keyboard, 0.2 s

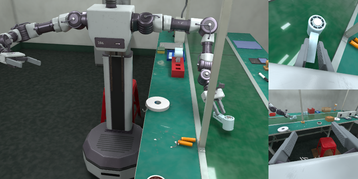R -505 491 1143, 88 7 -47, -44 -27 -86, 104. L 457 747 1094, 26 54 -80, -95 0 -31, 24. Camera 1562, 0 48 88, 100 -1 0

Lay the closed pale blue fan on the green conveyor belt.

L> f14 x24
